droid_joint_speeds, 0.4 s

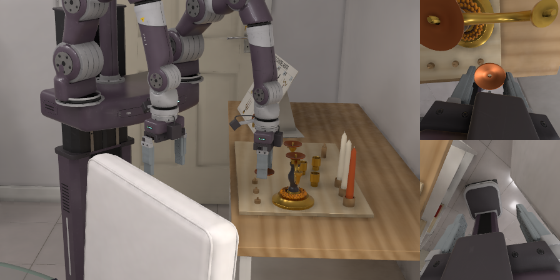R joints -14 12 34 119 0 15 14, 327 -123 196, 0 0 -100, 0 -100 0, 94. L joints -3 39 21 107 0 13 31, 413 173 125, 1 0 -100, 47 -89 0, 53. Torso joints 809. Base. Camera 1423 -1092 751, -66 68 -32, 71 70 2

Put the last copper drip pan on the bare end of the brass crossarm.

[0.00, 0.00, 0.00, 0.00, 0.00, 0.00, 0.00, 0.00, 0.04, 0.12, -0.38, -0.56, -0.02, 0.82, -0.05, 0.54, 0.000, 0.000, 0.000, 0.000]
